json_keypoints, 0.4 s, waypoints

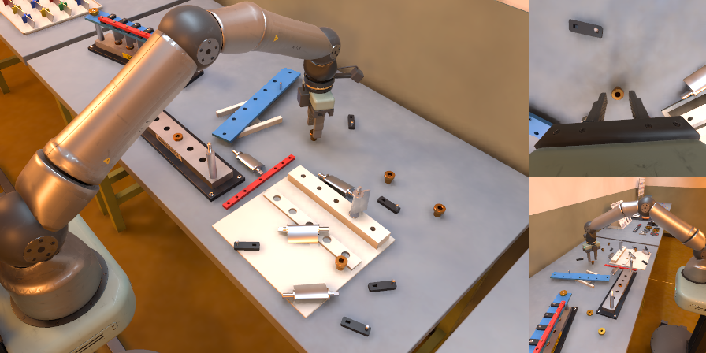R 701 17 41, 0 0 -100, -50 -87 0, 40. Camera 24 -570 782, 46 52 -72, 75 -66 -1
{"arm": {"points": [701.4, 16.5, 160.6, 716.1, 42.5, 40.6, 686.2, -9.1, 40.6]}}

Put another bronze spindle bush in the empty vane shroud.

{"arm": {"points": [700.8, 16.4, 146.4, 715.6, 42.4, 26.5, 685.8, -9.2, 26.4]}}
